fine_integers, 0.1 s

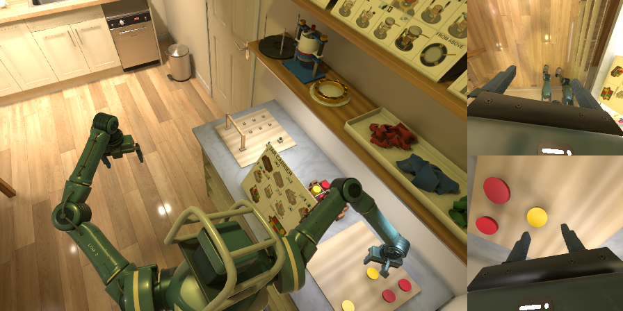R 31 -660 79, 1 0 -100, 50 86 0, 62. L 530 262 418, 0 0 -100, 0 -100 0, 110. Base. Camera -180 13 1274, 60 -15 -79, -23 -97 1
3149,-66046,7879,8205,30280,53,6186,52967,26171,41772,31410,1,-4,11000,0,0,0

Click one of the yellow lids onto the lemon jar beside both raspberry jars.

1161,-66390,5879,8221,30298,-20,6186,52987,26192,41760,31416,3,-3,11000,1,1,0
